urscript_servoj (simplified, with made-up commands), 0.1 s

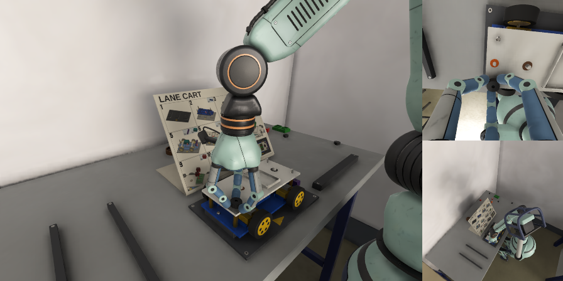R joints -46 -3 130 -11 46 168, 218 228 92, 0 0 -100, -42 -91 0, 21, tips 0 -16 146, 15 9 146, -21 9 147. Torso joints 165. Base. Camera -20 488 360, 71 -60 -37, -64 -77 0
servoj([-0.7990, -0.0495, 2.2635, -0.1909, 0.8041, 2.9266])
rq_move(217)
set_thumb([0.000, -0.016, 0.146])
set_index([0.015, 0.009, 0.146])
set_middle([-0.021, 0.009, 0.147])
set_torso([0.165])
set_base([0.000, 0.000, 0.0000])

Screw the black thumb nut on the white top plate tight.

servoj([-0.8012, -0.0517, 2.2669, -0.1923, 0.8038, 2.7412])
rq_move(200)
set_thumb([0.000, -0.022, 0.146])
set_index([0.020, 0.012, 0.146])
set_middle([-0.025, 0.013, 0.147])
